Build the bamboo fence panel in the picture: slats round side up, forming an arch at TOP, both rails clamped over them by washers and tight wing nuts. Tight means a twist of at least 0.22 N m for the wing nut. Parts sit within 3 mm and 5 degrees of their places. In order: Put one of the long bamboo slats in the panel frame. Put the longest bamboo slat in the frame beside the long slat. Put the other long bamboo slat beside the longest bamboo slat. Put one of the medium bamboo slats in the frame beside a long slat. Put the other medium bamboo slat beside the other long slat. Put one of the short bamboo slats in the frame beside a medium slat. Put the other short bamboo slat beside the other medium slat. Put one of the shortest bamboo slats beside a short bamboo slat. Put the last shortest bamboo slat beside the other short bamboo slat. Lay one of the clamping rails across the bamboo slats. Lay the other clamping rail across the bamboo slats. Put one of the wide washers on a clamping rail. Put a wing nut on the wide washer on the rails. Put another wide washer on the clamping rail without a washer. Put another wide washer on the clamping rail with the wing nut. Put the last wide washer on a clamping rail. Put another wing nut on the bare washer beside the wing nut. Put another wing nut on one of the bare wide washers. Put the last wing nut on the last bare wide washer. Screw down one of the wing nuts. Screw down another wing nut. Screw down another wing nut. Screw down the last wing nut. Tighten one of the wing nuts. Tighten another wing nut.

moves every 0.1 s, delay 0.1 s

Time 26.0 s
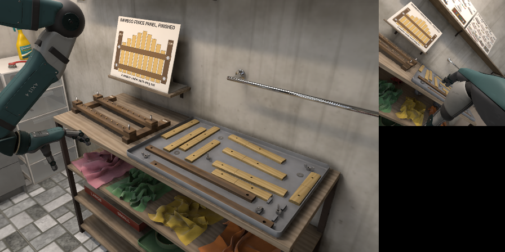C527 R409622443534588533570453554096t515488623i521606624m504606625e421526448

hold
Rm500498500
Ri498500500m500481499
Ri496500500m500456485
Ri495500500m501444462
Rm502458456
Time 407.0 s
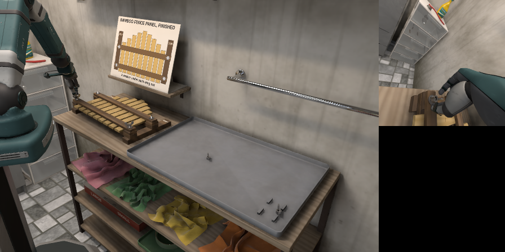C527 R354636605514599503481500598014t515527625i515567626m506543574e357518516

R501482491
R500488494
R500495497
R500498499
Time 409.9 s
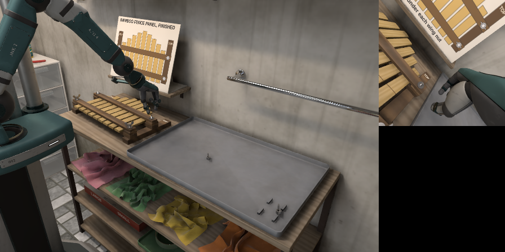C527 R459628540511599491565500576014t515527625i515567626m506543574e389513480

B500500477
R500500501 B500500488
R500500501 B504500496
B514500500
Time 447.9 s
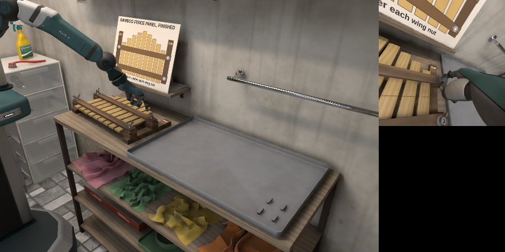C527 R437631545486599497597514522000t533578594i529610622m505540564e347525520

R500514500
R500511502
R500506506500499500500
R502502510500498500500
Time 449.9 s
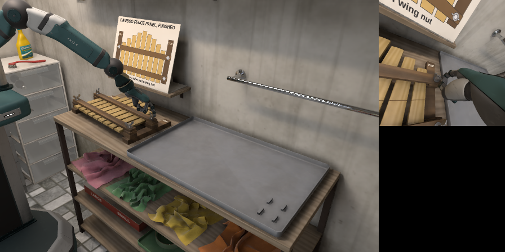C527 R444638543486599497597515520000t533578594i529615619m505540564e353531520

R489500497
R489500500i499497501
R490500504500499500500i500496502
R492500506500498500500
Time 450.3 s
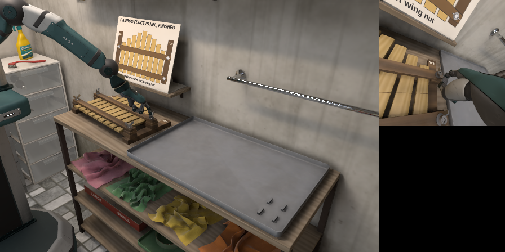C527 R439638542486599497597514520000t533578594i527615619m505540564e350529520

R494500509i501495502
R497500512500498500500i502494503
R500501513500497500500i502494503
R502501514i503494503
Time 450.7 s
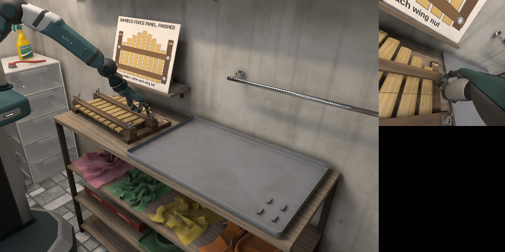C527 R438638544486599497597514521000t533578594i527612620m505540564e349528521

R504501514500497501500i503494502
R508500513i504497501
R510500510i503501499
R510500507i503503499
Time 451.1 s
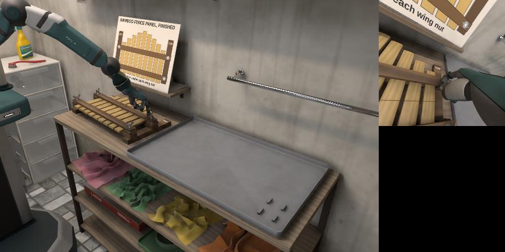C527 R439638549485599496596515524000t533578594i528603624m505540564e351530523

R511500503i502505498
R511499500i502506498
R510500496500501500500i501507498
R508500493i500505498
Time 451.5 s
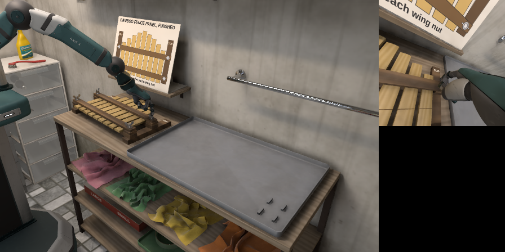C527 R444638550485599496596515524000t533578594i531605623m505540564e353533524

R506500491500502499500i499505498
R503500489500502499500i499504498
R500500487500503500500i498505498
R498499487
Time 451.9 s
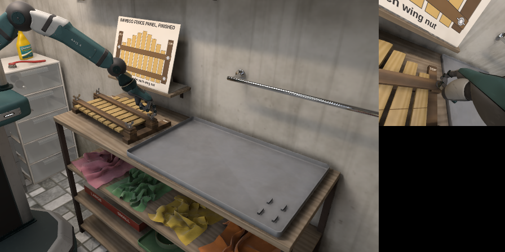C527 R446638547486599496596515522000t533578594i532609621m505540564e354534522

R495499488500502500500i497503499
R492500488500502500500i496501500
R490500490
R489500492i496498501
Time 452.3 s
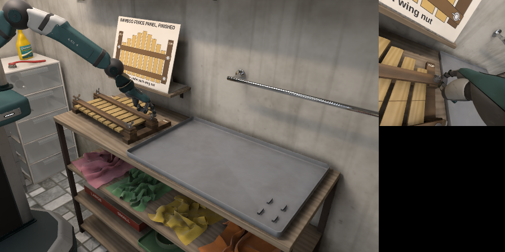C527 R444638543486599497597515520000t533578594i530615619m505540564e353532521

R489500496
R489500499i498496502
R489501503500499500500i500495502
R492500506
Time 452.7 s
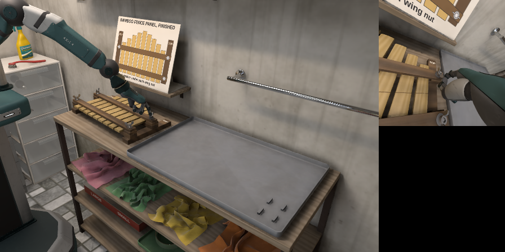C527 R440638541486599497597515520000t533578594i526615619m505540564e351529520

R494500510500498500500i501494503
R497500511500498500500i501494502
R499500513500497500500i502494502
R502500513
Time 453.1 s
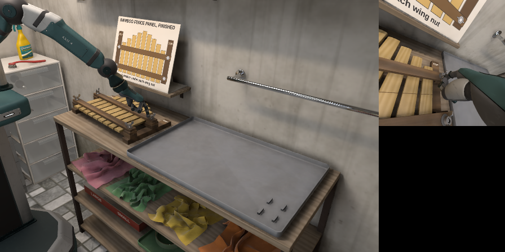C527 R438638545486599497597514522000t533578594i526609622m505540564e350528521

R505500512500498500500i503498501
R506500509
R504500506i504501500
Ri504502499
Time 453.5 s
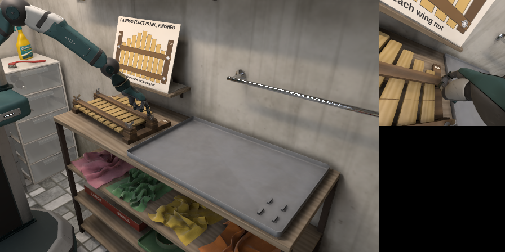C527 R439638548486599497596515524000t533578594i527604623m505540564e351530522

R500500501
Ri503504499
R502500502i502505498
R505500506500499500500i502506498
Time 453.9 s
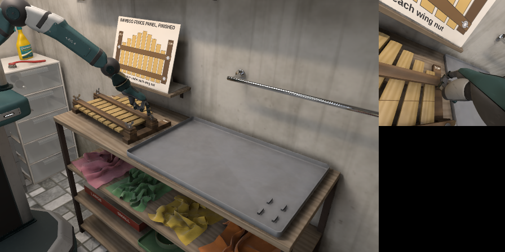C527 R439638548486599497596514524000t533578594i530605623m505540564e351530523

R508500507i501505498
R511500504i501507497
R511500500i500508497
R510500497500501500500i500507497
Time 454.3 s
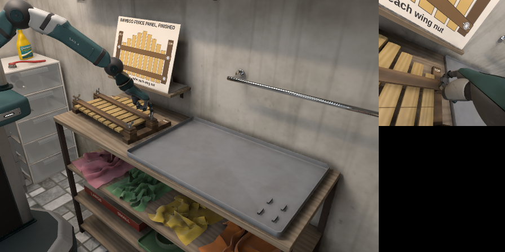C527 R442638550486599496596515524000t533578594i530607622m505540564e352532524

R508500494i499506498
R506499491500502500500i498504499
R503500489500502500500
R500500488500502500500i498500500
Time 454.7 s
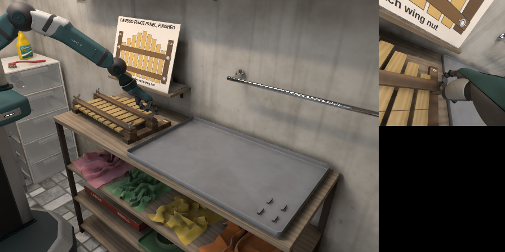C527 R446638548486599497596515523000t533578594i530616619m505540564e354534523

R498500488500502500500i499496501
R495500489500502500500i500495502
R493500490
R491500491500501500500
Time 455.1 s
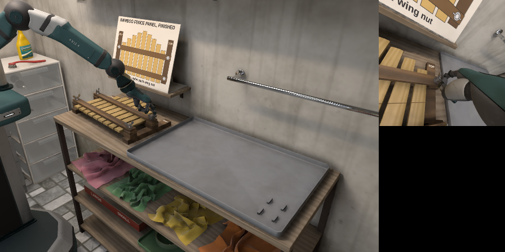C527 R445638544485599497597515520000t533578594i529611621m505540564e354533521

R490500493
R489499496
R489499500
R490500503
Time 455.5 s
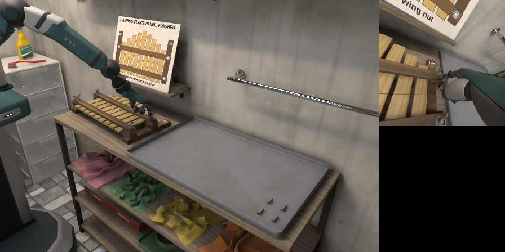C527 R440638541486599497597515519000t533578594i529610621m505540564e351530520

R493500505500499500500
R494501507500498500500
R496500510500498500500
R498500512500498500500
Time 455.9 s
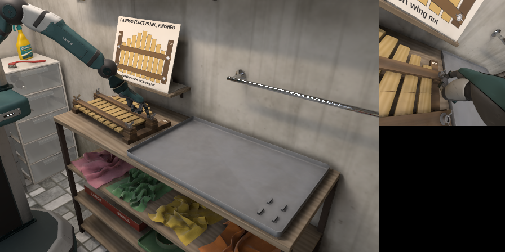C527 R438638543486599497597514521000t533578594i528611621m505540564e350528520

R501500513500497500500
R504501514i502499500
R506501514500498500500i503499500
R508500512500498500500i504501499
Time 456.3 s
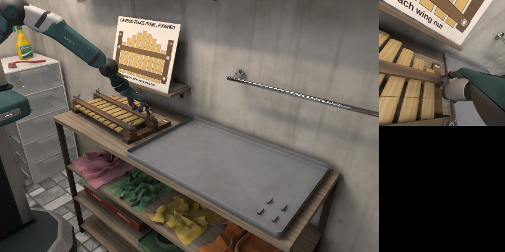C527 R439638548486599497596514523000t533578594i527607623m505540564e350529522

R510499509i504503498
R512500505i503505498
R512500501500500500500
R510500497500501500500i501506498
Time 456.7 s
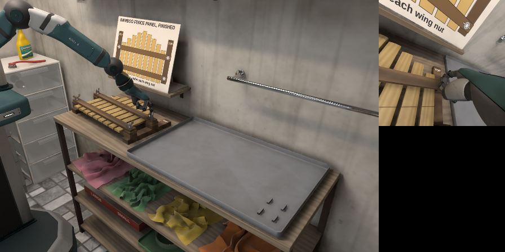C527 R443638551486599496596515525000t533578594i531607622m505540564e352532524

R508500494i500504498
R507499492500502500500i499504498
R505500490
R502500488500502500500i498502500
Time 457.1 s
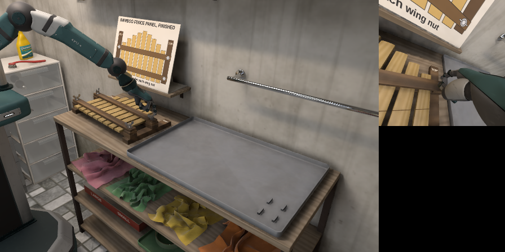C527 R446638549485599496596515523000t533578594i532610620m505540564e354534523

R498500487500502499500i497502500
R496500487500502500500i497502500
R493500488500502500500i496500501
R492500490500502500500i496498501
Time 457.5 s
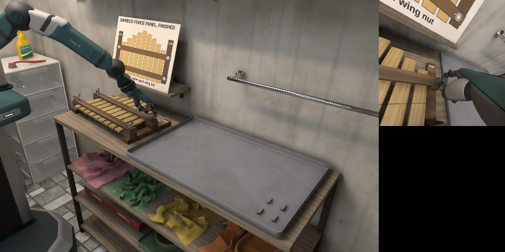C527 R445639544485599497597515521000t533578594i531614619m505540564e354533521

R490500492i496496502
R489500494i497494502
R488500497
R489500501i500495502
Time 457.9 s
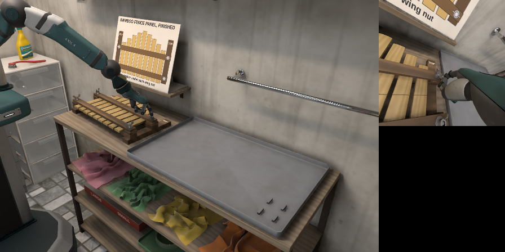C527 R441639541486599497597514520000t533578594i527613620m505540564e352530520

R491500505500499500500i500495502
R493500509500498500500
R496500511500498500500i502496501
R498500512500498500500
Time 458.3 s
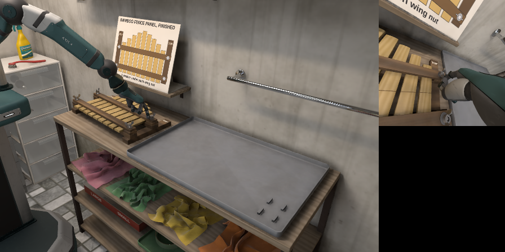C527 R438639543486599497597514521000t533578594i525609622m505540564e350528520

R501500513500497500500
R503500513i503500500
R506500512500498500500i504500500
R509500510i504502499
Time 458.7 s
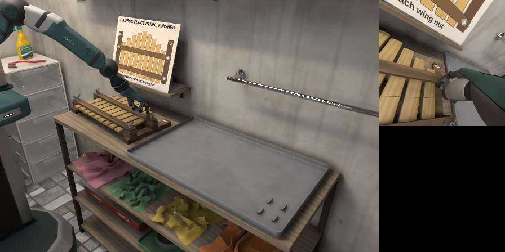C527 R438639547486599497596514523000t533578594i526606622m505540564e350529522

R508500507i504504499
R505500503i503505498
R500498500i503506498
R496496498i502506498
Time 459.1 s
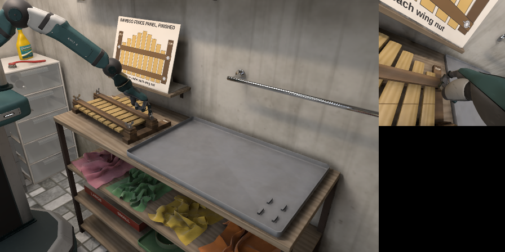C527 R441639550486599497596515524000t533578594i530605623m505540564e352531523

R494492498500500500500i500505498
R495488498i500504499
R497484498i498501500
R499480499i498499501
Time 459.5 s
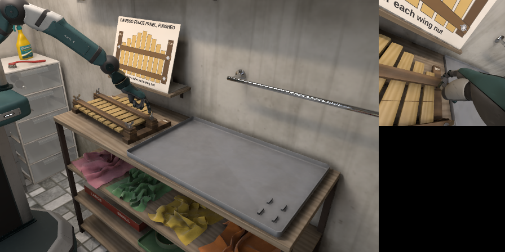C527 R439635549486599496596514524000t533578594i531612620m505540564e350529523

R500483499
R500490500
hold
hold
